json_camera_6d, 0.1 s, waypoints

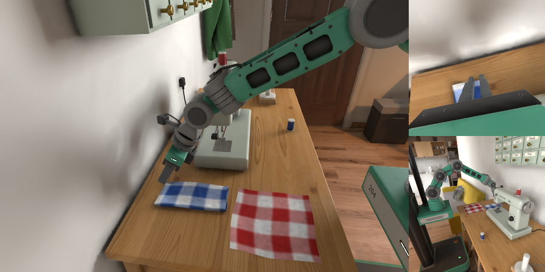R -121 122 711, -43 71 56, 21 -53 83, 16. Camera 511, -6 -85 -52
{"arm": {"position": [-0.121, 0.122, 0.711], "rotation": [-0.877, -0.473, -0.082, 0.207, -0.525, 0.825], "gripper": 0.016}}

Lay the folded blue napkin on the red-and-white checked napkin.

{"arm": {"position": [-0.108, 0.116, 0.691], "rotation": [-0.875, -0.477, -0.085, 0.207, -0.526, 0.825], "gripper": 0.022}}
